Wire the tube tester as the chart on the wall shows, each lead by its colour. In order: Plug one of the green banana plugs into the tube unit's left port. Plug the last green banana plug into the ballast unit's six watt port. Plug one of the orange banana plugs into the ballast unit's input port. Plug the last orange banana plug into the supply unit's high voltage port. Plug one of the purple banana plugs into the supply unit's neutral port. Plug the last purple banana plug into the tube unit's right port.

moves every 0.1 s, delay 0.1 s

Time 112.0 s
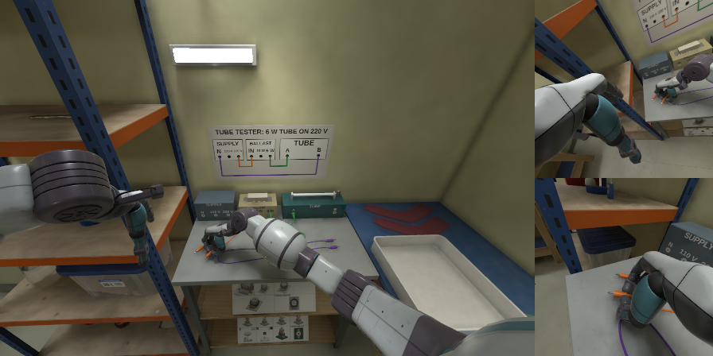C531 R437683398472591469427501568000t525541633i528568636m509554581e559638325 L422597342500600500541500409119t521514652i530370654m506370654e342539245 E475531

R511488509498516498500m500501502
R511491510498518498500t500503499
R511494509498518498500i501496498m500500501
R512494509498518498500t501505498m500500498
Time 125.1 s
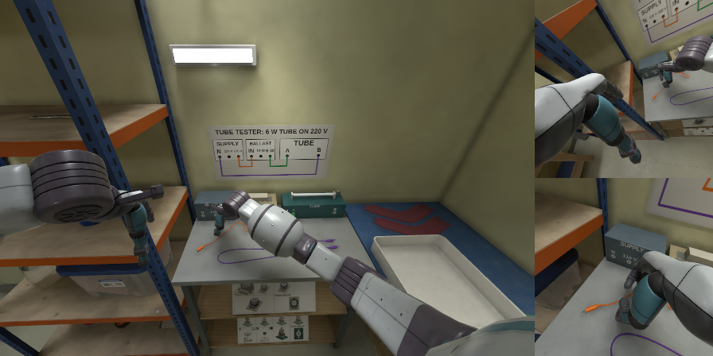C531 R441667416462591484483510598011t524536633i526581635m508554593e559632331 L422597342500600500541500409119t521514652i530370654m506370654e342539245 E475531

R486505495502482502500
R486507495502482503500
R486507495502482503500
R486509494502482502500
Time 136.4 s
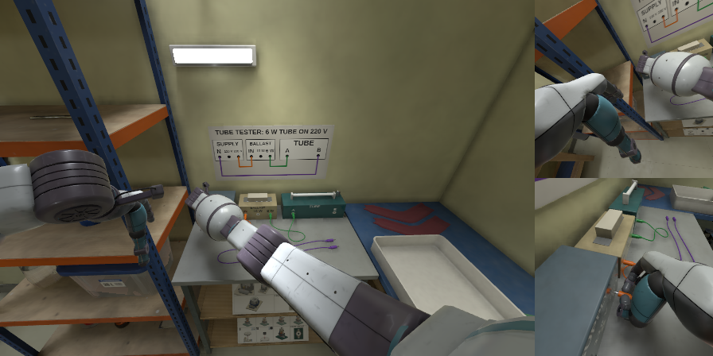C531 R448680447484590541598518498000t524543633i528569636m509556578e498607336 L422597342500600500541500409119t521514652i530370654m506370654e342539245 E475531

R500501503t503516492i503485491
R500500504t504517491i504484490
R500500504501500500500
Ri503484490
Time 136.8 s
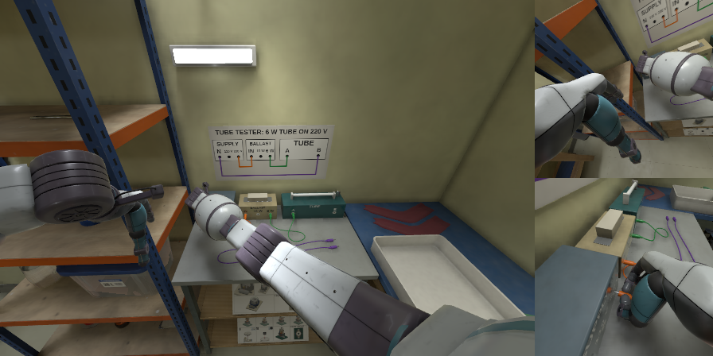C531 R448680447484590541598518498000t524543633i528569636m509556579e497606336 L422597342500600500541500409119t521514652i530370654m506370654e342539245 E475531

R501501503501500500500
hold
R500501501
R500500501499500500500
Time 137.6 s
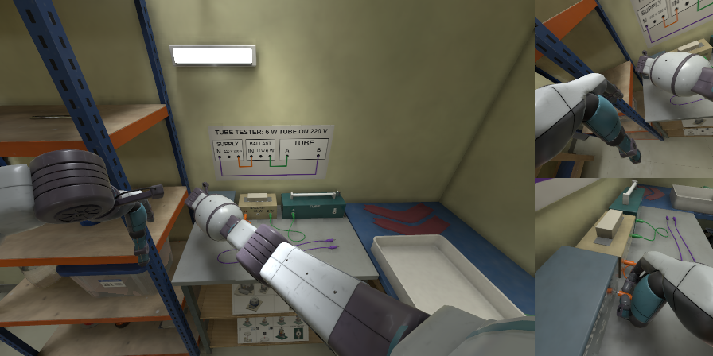C531 R448680447484589542598518498000t525543633i527569636m509556579e498607336 L422597342500600500541500409119t521514652i530370654m506370654e342539245 E475531

R500501504
R500501506
R500500508
R500499510e492481506
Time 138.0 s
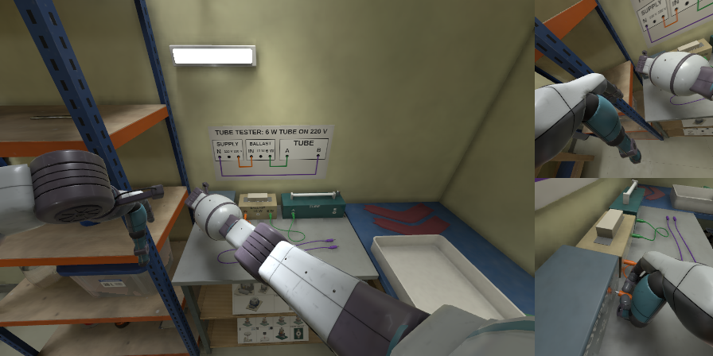C531 R448680448484589542598518498000t525543633i527569636m509556579e496605337 L422597342500600500541500409119t521514652i530370654m506370654e342539246 E475531

R500500511e488476506
R500502501t502516492e500501499
R500500499e506510497
R500502499
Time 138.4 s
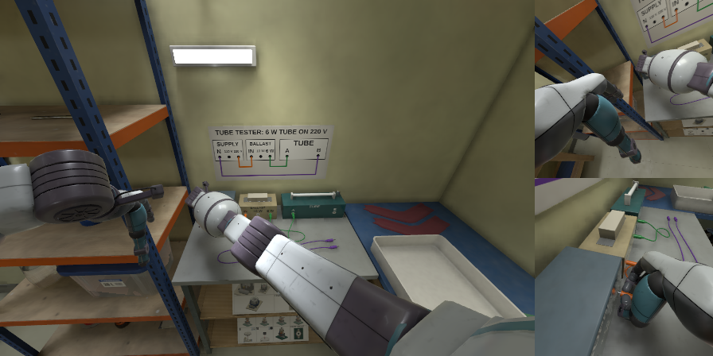C531 R448680449484589543598518498000t524544633i527569636m509556579e495603338 L422597342500600501541500409119t521514652i530370654m506370654e342539246 E475531

hold
hold
hold
R500500499
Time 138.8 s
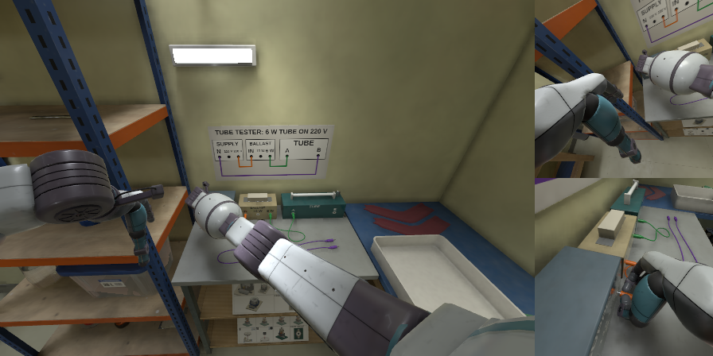C531 R448680449484589542598518498000t524544633i527569636m509556579e496604337 L422597342500600500541500409119t521514652i530370654m506370654e342539245 E475531

R500500497
hold
hold
hold
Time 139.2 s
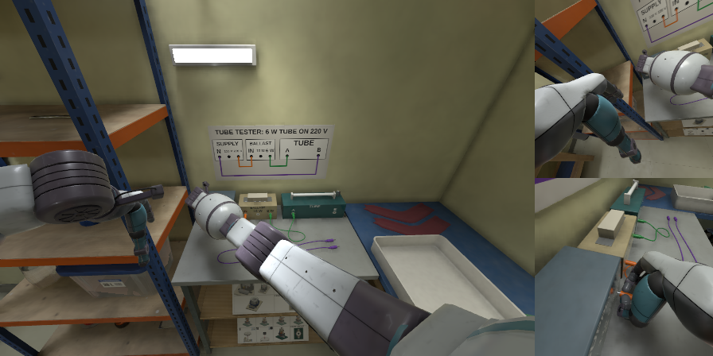C531 R448680448484589542598518498000t524544633i528569636m509556579e497605336 L422597342500600500541500409119t521514652i530370654m506370654e342539245 E475531

R500499500
hold
hold
hold
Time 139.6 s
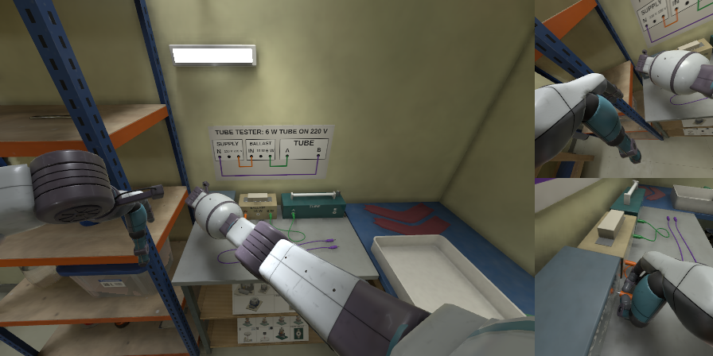C531 R448680448484589542598518498000t524544633i528569636m509556579e497605337 L422597342500600500541500409119t521514652i530370654m506370654e342539245 E475531

Rt502515492
R500500499t501507497i501492496
R499501497t500499500i500499500
Ri500501500
Rt500499500
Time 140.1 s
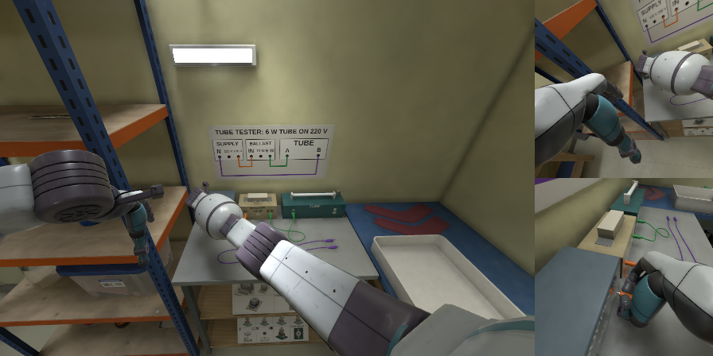C531 R448680448484589542598518498000t524543633i527569636m509556579e497605336 L422597342500600500541500409119t521514652i530370654m506370654e342539245 E475531

Rt500499500i500502500
Rt500498500i500502500
Rt499494500i499506499m500500501
Rt500493500i499510499m500499507
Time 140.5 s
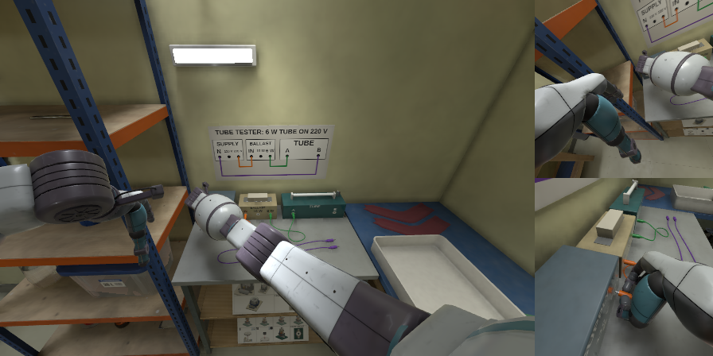C531 R448680447484589542598518498002t524541633i527572636m509556579e497606336 L422597342500600500541500409119t521514652i530370654m506370654e342539245 E475531

R500500500t500496500m500498509
Rt501500500i499503500m500498509
Rt500502500i500499500m500500507
Rm500500505e504499503
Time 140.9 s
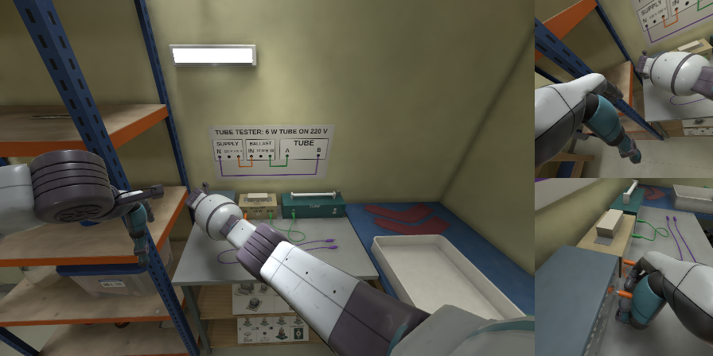C531 R448680447484589542598518498010t524537633i526580635m509554588e497606336 L422597342500600500541500409119t521514652i530370654m506370654e342539245 E475531

R500501497
R501500493m500500502
R500500492
R501500496
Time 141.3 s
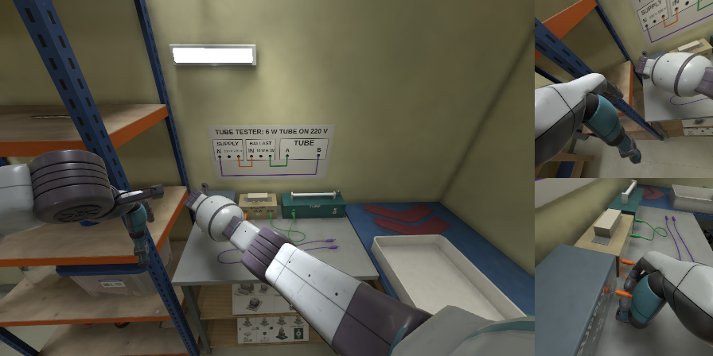C531 R448680445485589542598518498008t524538633i526579635m509554592e500608336 L422597342500600500541500409119t521514652i530370654m506370654e342539245 E475531

hold
hold
Rt500503500i500496500
R499500501t500504500i500495500
Rt500504500
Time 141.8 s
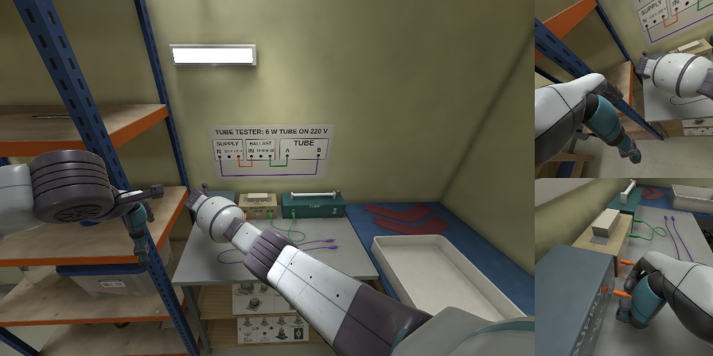C531 R448680445484589542598518498007t524538633i526578635m509554593e502610336 L422597342500600500541500409119t521514652i530370654m506370654e342539245 E475531

Rt500503500i501495500
Rt500503500i501495500
Rt500503500i501495500
Rt500499499i500500499
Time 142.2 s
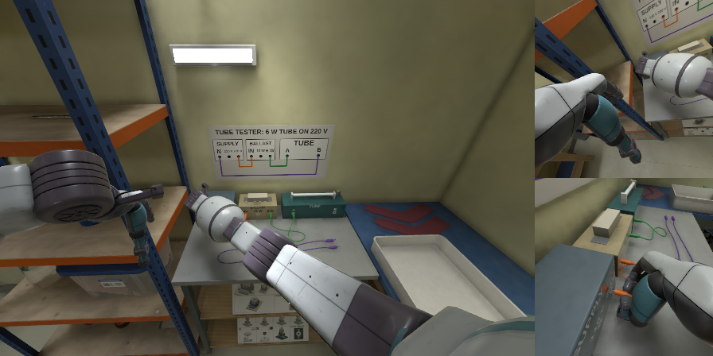C531 R448680445484589542598518498000t524543633i527572636m509554593e501609336 L422597342500600500541500409119t521514652i530370654m506370654e342539245 E475531

Rt501505496i501494496m500500498
Rt502512493i502489493m500499496
Rt502515492i503486492
Rt502514494m500500496
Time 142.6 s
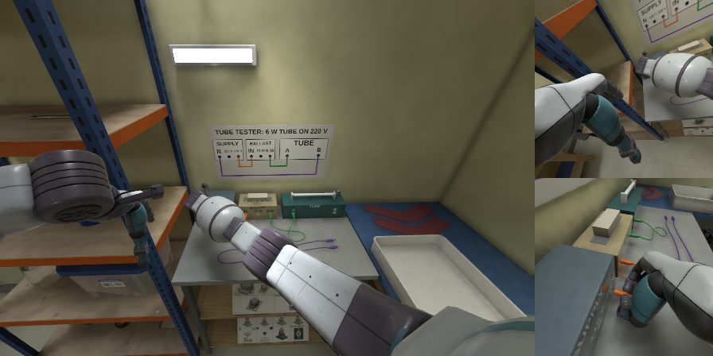C531 R448680445484589542598518498000t524544632i527570634m509554591e501609336 L422597342500600500541500409119t521514652i530370654m506370654e342539245 E475531

R500500500t502515493i502485492m500500496
Rm500500496
Rm500500496
Rt502514493m500500496
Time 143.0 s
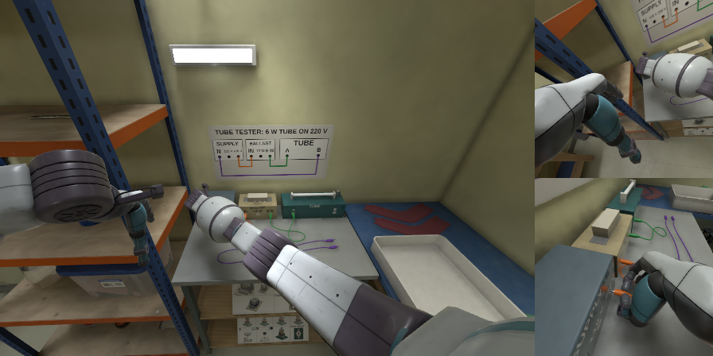C531 R448680445485589542598518498000t525545632i530571635m509554586e501610336 L422597342500600500541500409119t521514652i530370654m506370654e342539245 E475531

hold
Rm500500497
R500500502
R500500504m500501498
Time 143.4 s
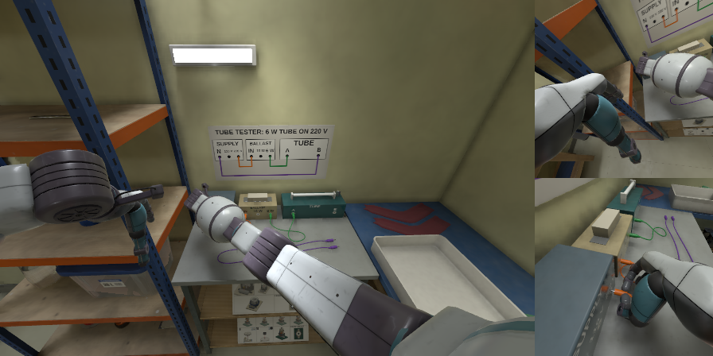C531 R448680445485589542598518498000t525545632i530571636m509554582e501610336 L422597342500600500541500409119t521514652i530370654m506370654e342539245 E475531

R499500505
R499500507
R499500508m500502499
R499500509
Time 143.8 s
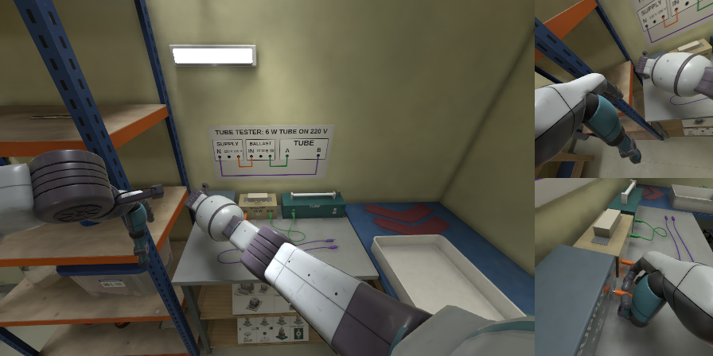C531 R448680446485589542598518498000t523545632i530571636m509555580e500608337 L422597342500600500541500409119t521514652i530370654m506370654e342539245 E475531

R499500509e492484505
R499500510e492482505
R499500510e489481503
R499500509t507513494i501484490e486480502
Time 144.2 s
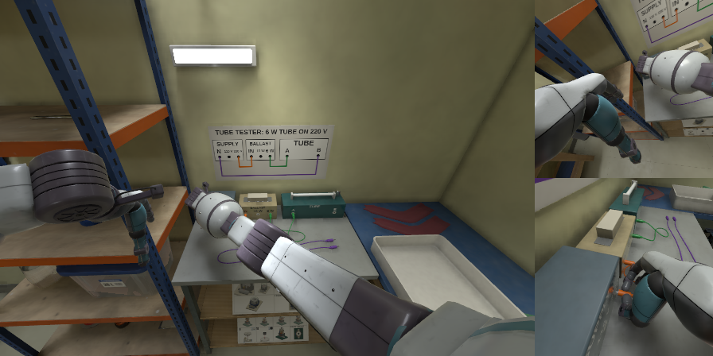C531 R448680448485589542598518498000t522545632i530571636m509556579e497603339 L422597342500600500541500409119t521514652i530370654m506370654e342539245 E475531

Re489485501
R499501504
R499502501
hold
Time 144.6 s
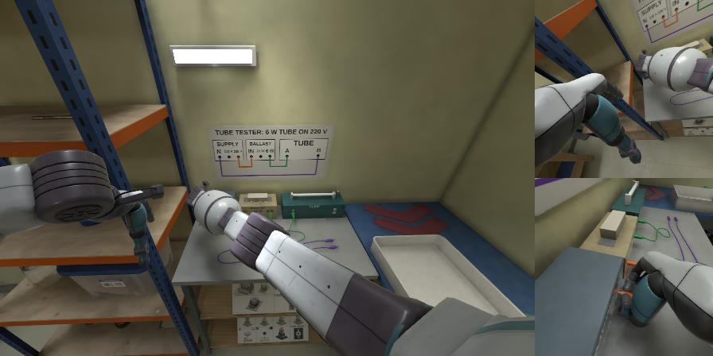C531 R447680450485589542598518498000t524545632i527571635m509556579e494599339 L422597342500600500541500409119t521514652i530370654m506370654e342539245 E475531

hold
hold
R500502501t503510496i502489494
R500502500t501503499i501497499
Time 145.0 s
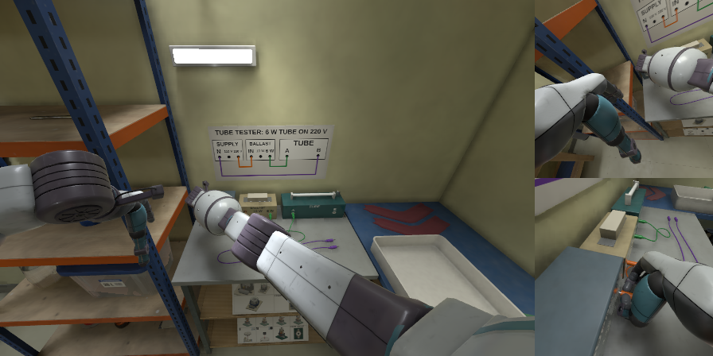C531 R447680450485589542598518498000t524545632i527571635m509556579e495599339 L422597342500600500541500409119t521514652i530370654m506370654e342539245 E475531

R500502499t500499500i500501500
R500503498
R499503496500499500500t500499500
R498503494500497500500t500498500i500501500
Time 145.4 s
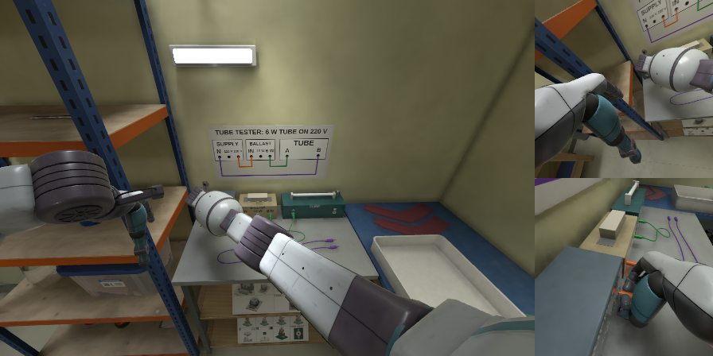C531 R447680449484589542598518498000t524544632i527572635m509556579e496601339 L422597342500600500541500409119t521514652i530370654m506370654e342539245 E475531

R499503493500497499500t499496500i499503500e518515501
R500502493501497499500t500491502i499508500m500499505e517513501
R500502495500498500500t500491501i499510499m500500507
Rt500496500i499507499m500500507
